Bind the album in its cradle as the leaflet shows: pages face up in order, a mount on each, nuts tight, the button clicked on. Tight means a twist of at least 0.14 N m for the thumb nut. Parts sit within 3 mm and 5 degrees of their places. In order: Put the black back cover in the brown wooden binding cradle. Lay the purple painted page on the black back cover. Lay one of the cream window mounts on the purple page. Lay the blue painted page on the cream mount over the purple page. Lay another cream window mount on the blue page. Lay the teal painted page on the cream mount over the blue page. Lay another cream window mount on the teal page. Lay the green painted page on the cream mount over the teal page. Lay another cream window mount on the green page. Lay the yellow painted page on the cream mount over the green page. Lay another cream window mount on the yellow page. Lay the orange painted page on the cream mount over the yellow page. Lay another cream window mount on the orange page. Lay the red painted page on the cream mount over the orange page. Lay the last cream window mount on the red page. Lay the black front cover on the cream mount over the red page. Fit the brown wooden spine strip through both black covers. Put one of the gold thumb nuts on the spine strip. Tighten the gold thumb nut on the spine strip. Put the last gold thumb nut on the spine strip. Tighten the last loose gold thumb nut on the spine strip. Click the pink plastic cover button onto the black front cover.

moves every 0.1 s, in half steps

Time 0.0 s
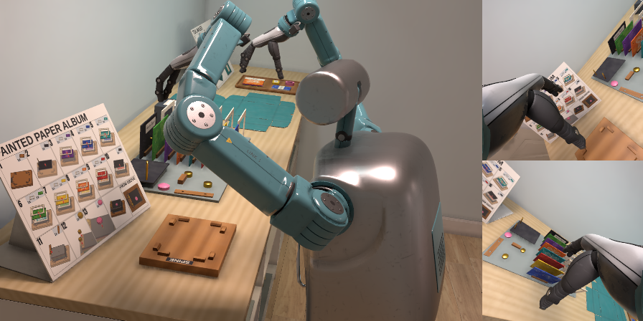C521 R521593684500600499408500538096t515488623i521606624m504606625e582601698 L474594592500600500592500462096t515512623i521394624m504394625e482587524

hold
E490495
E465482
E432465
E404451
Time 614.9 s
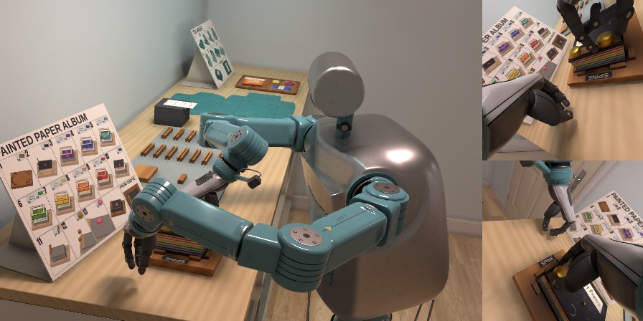C521 R485655551499600497402499480019t514521624i515566627m506543574e492622627 L459666526500600501551501414010t515466625i521441625m504441625e534627477

R500504502t501501500i501486498
R500504502
R500504502500500500500t502501500i501486498
R500504502t503509499i502485496
R500504502502500498500t503524494i504472488m500500497
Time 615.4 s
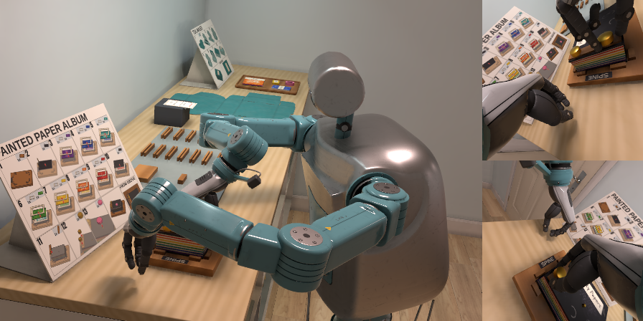C521 R485655550499600496402498479017t514520624i516560628m506543574e492622627 L459666526500600501551501414010t515466625i521441625m504441625e534627477

Rt505537487i508461478
R500504502t505541484i508460475m500500497
R498504504t504538484i506465477m500500497
Rt502530487i504481487m500500497
R496502500m500500497
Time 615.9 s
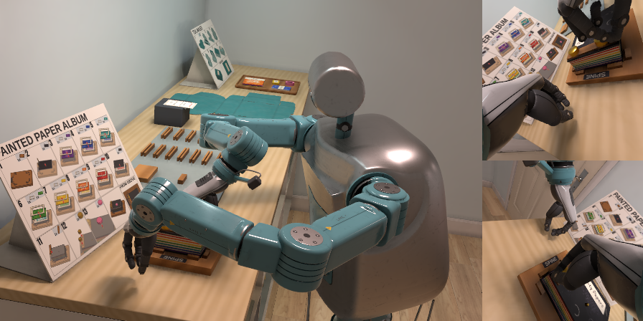C521 R486656550500600497402500479000t517533623i519538619m506544569e493623626 L460666526500600501551501414010t515466625i521441625m504441625e534627477

R500500500500500500500t498496502i498512506m500500505
Rt500512497i500503501m500500504
Rt502527490i503488492m500500501
Rt504538482i506473482m500500497
hold
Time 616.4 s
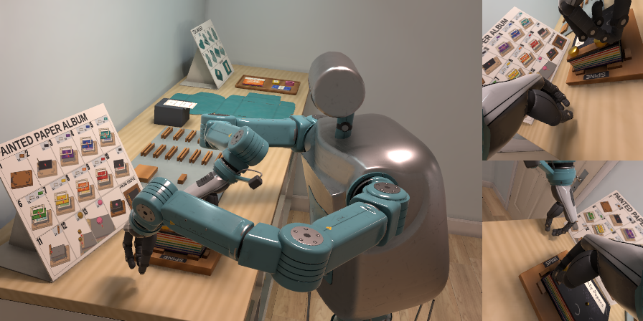C521 R486656550501600497402500479000t516535623i519540621m506543570e493623626 L460666526500600501551501414010t515466625i521441625m504441625e534627477

R498500500500500500500t504535483i505477484m500500498
Rt502524490i502490493m500500501
Rt501503498i498514502m500500503
Rt500489501i496528505m500500505
Rt500488501i497526504
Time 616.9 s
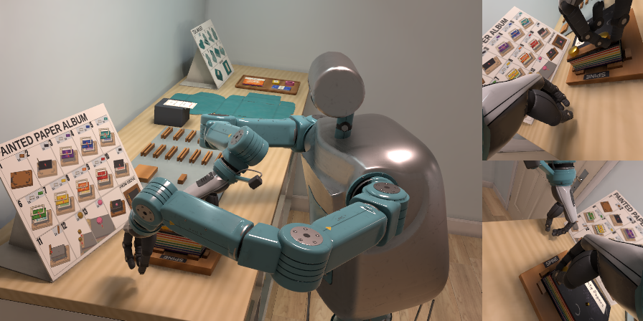C521 R486656550501600497402500479003t516532623i517556624m506543573e493623626 L459666526500600501551501414010t515466625i521441625m504441625e534627477

Rt499487501i498521502
Rt500491500i499512500
Rt500497500i500505500
Ri500501500
Rt500501500
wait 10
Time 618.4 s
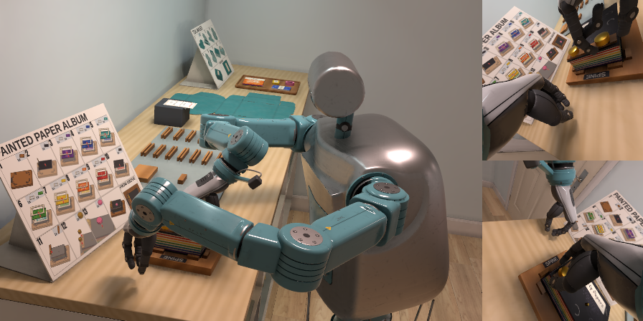C521 R486656550501600497402500479021t515522624i515572625m506543574e493623626 L459666526500600501551501414010t515466625i521441625m504441625e534627477

R500492500t500498500i500501500
R500484500500498500500i500502500e500476504
R500480502500492500500e499464512
R498482502500484500500t500498500i500502500e497464520
R498488502500476500500e496468528
